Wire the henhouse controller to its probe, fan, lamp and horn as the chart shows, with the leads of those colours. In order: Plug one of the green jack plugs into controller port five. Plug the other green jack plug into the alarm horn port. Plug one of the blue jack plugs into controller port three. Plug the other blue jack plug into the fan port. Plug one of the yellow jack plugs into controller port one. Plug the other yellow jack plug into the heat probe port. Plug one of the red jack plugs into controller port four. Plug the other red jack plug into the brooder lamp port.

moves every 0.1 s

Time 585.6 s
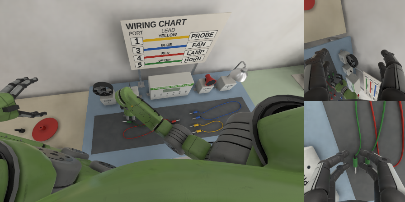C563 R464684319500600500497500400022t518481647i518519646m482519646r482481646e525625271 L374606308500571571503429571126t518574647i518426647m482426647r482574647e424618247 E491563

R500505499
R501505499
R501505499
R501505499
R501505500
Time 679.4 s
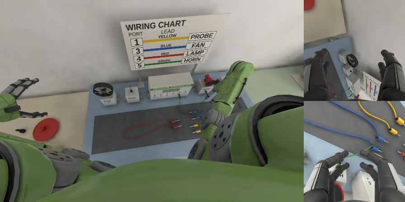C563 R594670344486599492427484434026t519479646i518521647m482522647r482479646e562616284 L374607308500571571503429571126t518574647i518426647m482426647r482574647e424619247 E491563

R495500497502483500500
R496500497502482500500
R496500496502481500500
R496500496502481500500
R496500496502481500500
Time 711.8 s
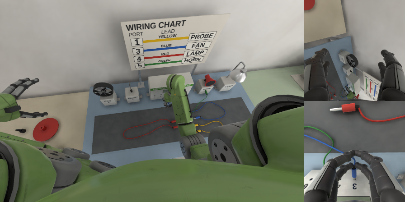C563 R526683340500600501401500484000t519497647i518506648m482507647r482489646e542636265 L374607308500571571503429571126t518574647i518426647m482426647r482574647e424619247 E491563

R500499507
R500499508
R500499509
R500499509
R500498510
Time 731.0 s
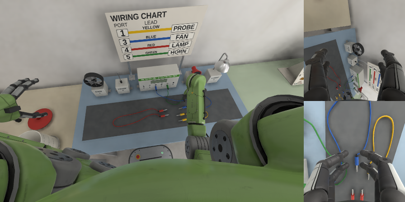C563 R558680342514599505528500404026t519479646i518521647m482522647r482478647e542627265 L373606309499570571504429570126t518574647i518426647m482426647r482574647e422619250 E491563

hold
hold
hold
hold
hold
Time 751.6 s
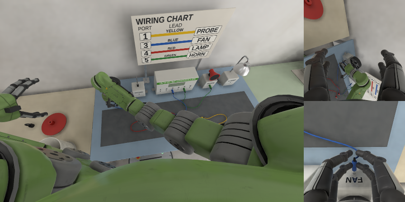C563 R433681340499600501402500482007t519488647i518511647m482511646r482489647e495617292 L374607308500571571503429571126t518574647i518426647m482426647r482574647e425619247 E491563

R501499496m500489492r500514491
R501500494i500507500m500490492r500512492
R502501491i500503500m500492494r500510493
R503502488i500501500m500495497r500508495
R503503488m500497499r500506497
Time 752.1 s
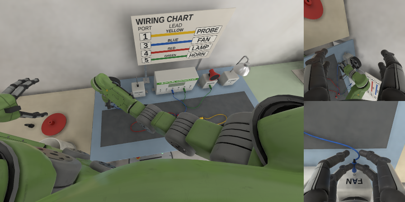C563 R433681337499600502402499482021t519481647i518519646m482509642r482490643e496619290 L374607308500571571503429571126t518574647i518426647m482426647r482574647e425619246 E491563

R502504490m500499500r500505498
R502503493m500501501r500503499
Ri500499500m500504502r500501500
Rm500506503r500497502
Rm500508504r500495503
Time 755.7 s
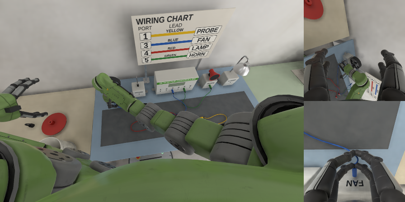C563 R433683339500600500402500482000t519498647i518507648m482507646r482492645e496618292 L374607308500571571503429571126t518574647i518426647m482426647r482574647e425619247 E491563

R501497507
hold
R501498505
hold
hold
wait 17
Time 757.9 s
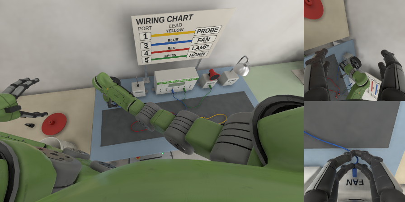C563 R433683340499600501402500482000t519498647i518507648m482507646r482492645e495617293 L374607308500571571503429571126t518574647i518426647m482426647r482574647e425619247 E491563

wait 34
R501498502
R502498499
R502498497
R502498496
hold
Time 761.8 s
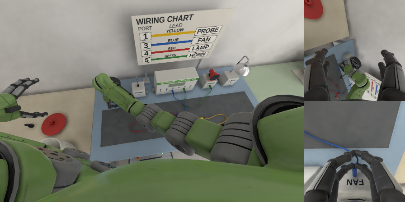C563 R434682338499600501402499482000t519498647i518507648m482507646r482492645e496618291 L375607308500571571503430571126t518574647i518426647m482426647r482574647e425619246 E491563

hold
hold
hold
hold
hold
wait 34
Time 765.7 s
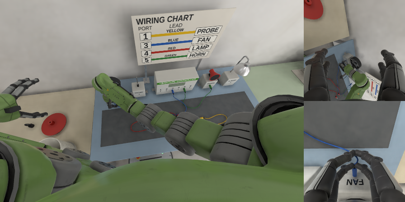C563 R434682338499600502402499482000t519498647i518507648m482507646r482492645e496619291 L375607308500571571503429571126t518574647i518426647m482426647r482574647e425619246 E491563

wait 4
R501499498t500527482i500460471m500463474r500533478
R501497499t500516489i500472481m500474484r500523486
R504490497t500496497i500496494m500497496r500502497
R507482494t500484500i500512499m500512500r500489501
R514477491500499500500t500484501i500514501m500513500r500486502
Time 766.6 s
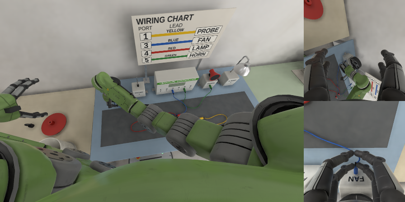C563 R435678337499600501402499482005t519489646i518510645m482512646r482490644e498619290 L375607308500571571503429571126t518574647i518426647m482426647r482574647e425619246 E491563

R522478489500497500500i500513502m500511500e514514492
R529484489500493500500m500506501
R533487489499490499500t500498500r500498500
R536491490499487499500
R538494490499486499500m500499500
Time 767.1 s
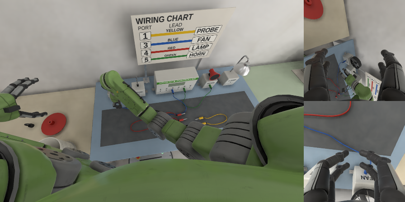C563 R451671333498600501406499466024t519480647i518520647m482521647r482480646e508627285 L374607308500571571503429571126t518574647i518426647m482426647r482574647e424619247 E491563

R540496491500485499500e525514488
R542496491500484499500
R544497492499484499500
R546498493499483499500
R547499494499483499500
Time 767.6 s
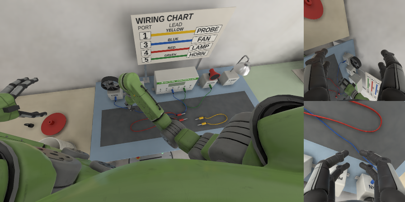C563 R472669329498600501419499441025t519479647i518520647m482520647r482480646e522632277 L374606308500571571503429571126t518574647i518426647m482426647r482574647e424618247 E491563

R548500495499482499500e528498481
R549502496500482499500
R550504496500482499500
R549503496500482498500
R549502497500482498500
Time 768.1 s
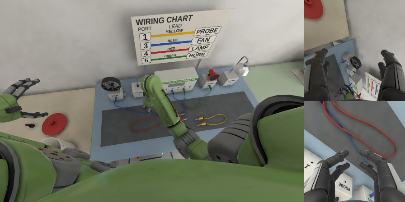C563 R494671328499600500439499421025t519479647i518520647m482520647r482480646e536633267 L374608308500571571503429571126t518574647i518426647m482426647r482574647e424619247 E491563

R547502498499482497500
R545502498499482496500
R544502498499481496500
R544503498500482496500
R542504498500482496500
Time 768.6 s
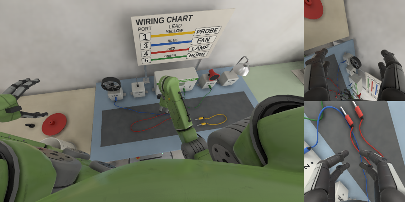C563 R520673328504600499471501404025t519479647i518520647m482520647r482480646e543631259 L374608308500571571503429571126t518574647i518426647m482426647r482574647e424619247 E491563

R539504499500483496500
R537505499500483496500
R536506499500484496500
R534505500499485496500
R531504501500486496500
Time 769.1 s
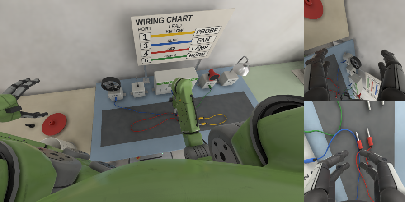C563 R538675328510600500499500400025t519479647i518520647m482520647r482480646e544630254 L374608308500571571503429571126t518574647i518426647m482426647r482574647e424619247 E491563

R528505500500486497500
R525506500500487497500
R521506500500488497500
R518507500500489497500
R514509501500491498500
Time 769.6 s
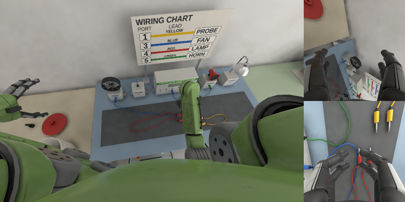C563 R550679329514599503522500402025t519479647i518520647m482520647r482480646e544630251 L374608308500571571503429571126t518574647i518426647m482426647r482574647e424619247 E491563

R511510501500494498500
R506507500500497499500
hold
hold
hold
R501499499
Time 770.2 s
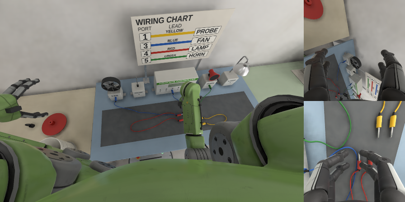C563 R552681329515599503525499403025t519479647i518520647m482520647r482480646e544631251 L374608308500571571503429571126t518574647i518426647m482426647r482574647e424619247 E491563

Re500506500
hold
hold
hold
hold
hold
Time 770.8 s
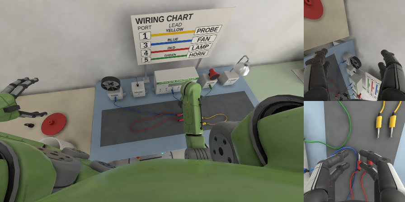C563 R552680329515599503525499403025t519479647i518520647m482520647r482480646e544631251 L374606308500571571503429571126t518574647i518426647m482426647r482574647e424619247 E491563

B499497500
B494488500
B488474500
B483462500
B479454500
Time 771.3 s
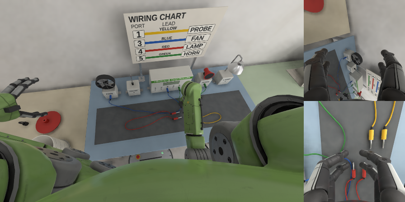C563 R554679328515599503525499403025t519479647i518520647m482520647r482480646e544631251 L376607308500571571503429571126t518574647i518426647m482426647r482574647e424618247 E491563

B478452500
B480456500
B484465500
B489477500
B495491500
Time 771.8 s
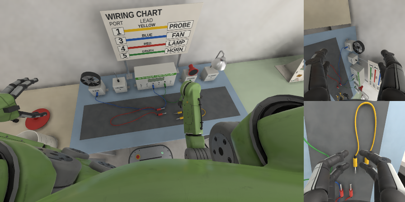C563 R550680329514599503525500403025t519479647i518520647m482520647r482480646e541631252 L373606308499571571504429571126t518574647i518426647m482426647r482574647e420619248 E491563

hold
hold
hold
hold
hold
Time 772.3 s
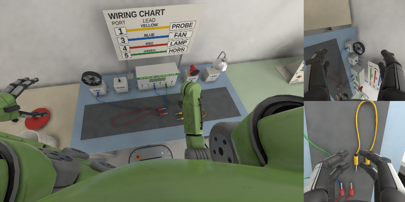C563 R552680329515599503525499403025t519479647i518520647m482520647r482480646e545631251 L374607308500571571503429571126t518574647i518426647m482426647r482574647e424619247 E491563

hold
hold
hold
hold
hold
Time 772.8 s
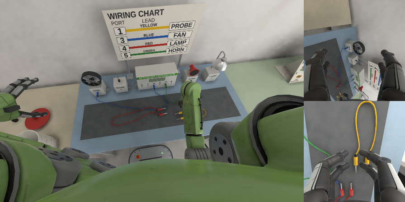C563 R552680329515599503525499403025t519479647i518520647m482520647r482480646e544631251 L374607308500571571503429571126t518574647i518426647m482426647r482574647e424619247 E491563

R501503499
R501507498
R501511498500499500500
R501513498
R501514497
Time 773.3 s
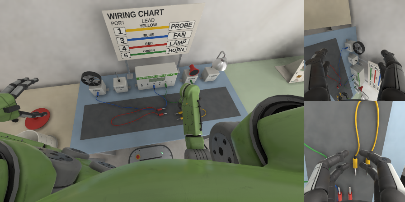C563 R552685328515599503526499403025t519479647i518520647m482520647r482480646e544632250 L374606308500571571503429571126t518574647i518426647m482426647r482574647e424619247 E491563

R501513498
R501511499
R501508499
R501504499
hold
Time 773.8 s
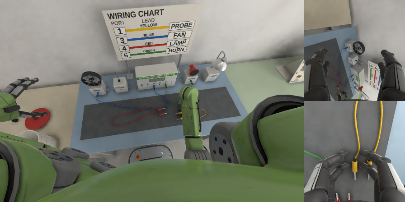C563 R552689328515599503526499403025t519479647i518520647m482520647r482480646e544634249 L374606308500571571503429571126t518574647i518426647m482426647r482574647e424619247 E491563

hold
Rt500503500i500497500m500496500r500502501
Rt500506500i500495500m500494500r500508501
Ri500495500r500505500
Rt500506500i500494500m500494500r500506500
Rt500503500i500497500m500498500r500503499
Rt500507497i500490496m500490496r500511496
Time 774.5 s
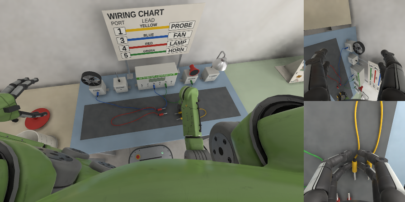C563 R552689328515599503526499403011t519487647i518514647m482514647r482486647e544634249 L374606308500571571503429571126t518574647i518426647m482426647r482574647e424619247 E491563

Rt500513494i500481491m500480491r500521491
Rt500515493i500478489m500476488r500525488
Rt500510495i500486493m500478489r500522489
Rt500507497i500489495m500480491r500520491
Rt500506497i500491496m500482492r500518492
Rt500505498i500492497m500483493r500516493
Rt500504498i500493497m500484493r500515493
Ri500494497m500485493r500514493
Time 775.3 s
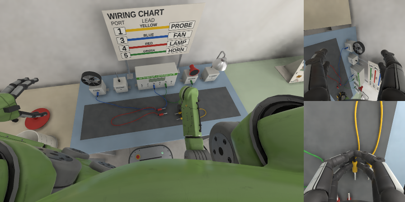C563 R552689328515599503526499403000t519493644i518505643m482512646r482489646e544634249 L374606308500571571503429571126t518574647i518426647m482426647r482574647e424619247 E491563

Rt500503498i500495497m500486494r500513494
Rt500503499i500496498m500487495r500512495
R500498499
R500495500t500504498i500494497m500485493r500514494
R500490501
R498486503t500504498i500495498m500486494
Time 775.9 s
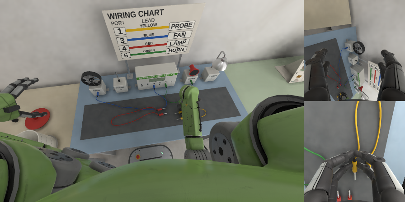C563 R552686328515599503526499403000t519493644i518505643m482512646r482489646e544633249 L374606308500571571503429571126t518574647i518426647m482426647r482574647e424619247 E491563

R495484506
R491484508i500494497m500485493
R486484510r500515493
R483486512r500515494
R480488513500504501500
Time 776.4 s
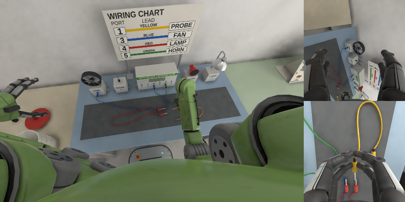C563 R545679334515599503526499403000t519493644i518505643m482512646r482489646e544631255 L374606308500571571503429571126t518574647i518426647m482426647r482574647e424619247 E491563

R478491513500508502500
R477493512500512502500
R477494511501514502500
R477495511501515502500
R477496510500516502500
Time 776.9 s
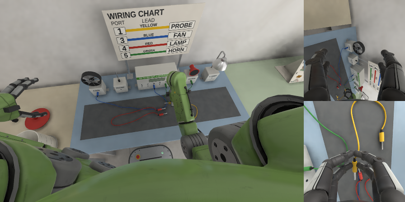C563 R533675340513599501503500400000t519493644i518505643m482512646r482489646e542630265 L374606308500571571503429571126t518574647i518426647m482426647r482574647e424619247 E491563

R477497509500517503500
R477498507501517503500m500485494
R477497507501517503500
R477497507500517502500
R477498508500518502500m500485494r500514494
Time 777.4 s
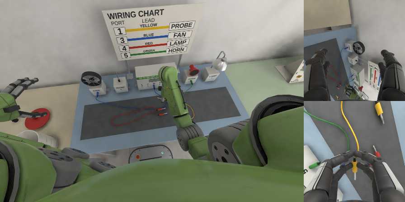C563 R520674344509600497472500404000t519493644i518505643m482512646r482489646e538630273 L374606308500571571503429571126t518574647i518426647m482426647r482574647e424619247 E491563

R478499507501518503500i500495498
R478500506501518503500m500486494
R478500505501518503500
R478499505500518502500
R479499505499518501500
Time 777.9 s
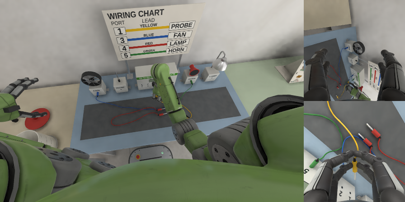C563 R508675347505600496442499419000t519493644i518505643m482512646r482489646e534631280 L374606308500571571503429571126t518574647i518426647m482426647r482574647e424619247 E491563

R480500505499517500500r500513494
R481501504499517499500
R481501504499517499500
R481501504499517499500
R482501504498517500500
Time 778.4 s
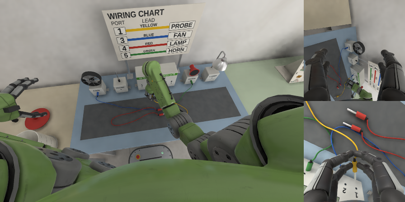C563 R498676350505600492420499440000t519493644i518505643m482512646r482489646e529630287 L374606308500571571503429571126t518574647i518426647m482426647r482574647e424619247 E491563

R483501503499516500500
R484501502499515499500
R485501502499515499500
R486501503499515500500
R487501504499514500500
